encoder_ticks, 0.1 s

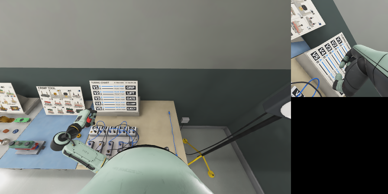R joints -66 14 107 -62 -91 33, 477 373 255, 45 -32 -83, 89 16 42, 9, tips 22 36 129, 23 76 131, 8 53 89, -13 49 80. Torso joints 705. Base. Head 0 49. Camera 108 0 903, 66 0 -75, 0 -100 0
1300,2209,3270,1342,1010,2420,9,22,36,129,23,76,131,8,53,89,-13,49,80,705,0,0,2048,2049,2603

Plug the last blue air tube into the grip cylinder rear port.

1355,2166,3342,1359,1021,2467,9,22,36,129,23,76,131,8,53,89,-13,48,80,705,0,0,2048,2050,2603
